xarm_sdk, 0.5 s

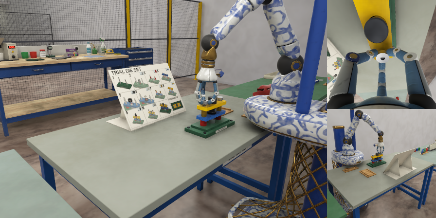R 290 340 146, 0 5 -100, -75 66 3, 25, tips 0 -18 146, 18 11 146, -18 12 146. Base. Camera -320 1246 442, 66 -69 -30, -72 -69 1
arm.set_servo_cartesian([290.2, 340.0, 146.0, 178.2, 2.0, -131.1])
arm.set_gripper_position(148)
arm.move_thumb(0.0, -18.2, 145.9)
arm.move_index(18.4, 11.4, 146.3)
arm.move_middle(-17.7, 12.1, 146.4)
base.move(0.0, 0.0, 0.0)

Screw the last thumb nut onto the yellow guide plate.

arm.set_servo_cartesian([287.3, 338.9, 145.5, 178.2, 2.0, -193.4])
arm.set_gripper_position(61)
arm.move_thumb(0.0, -7.8, 141.5)
arm.move_index(-0.6, 5.3, 137.3)
arm.move_middle(-1.2, 3.3, 138.1)
base.move(0.1, -0.1, 0.0)
